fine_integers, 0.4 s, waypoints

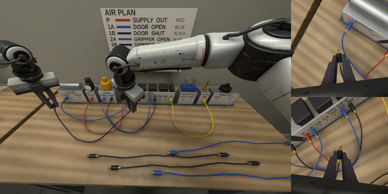R 475 63 102, 21 -2 -98, -66 -74 -12, 14. L 498 462 103, 7 18 -98, 63 -77 -10, 14. Base. Head 0 41. Camera 154 0 454, 75 0 -66, 0 -100 0
47530,6272,10174,-28646,11087,-3128,1367,49763,46233,10334,-28185,-9950,-1903,1367,0,0,0,-26,7166

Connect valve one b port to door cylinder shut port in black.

52520,5939,9729,-29227,4921,-3027,0,53785,42451,9856,-29443,-3907,-2357,0,14,0,-1,-31,7171
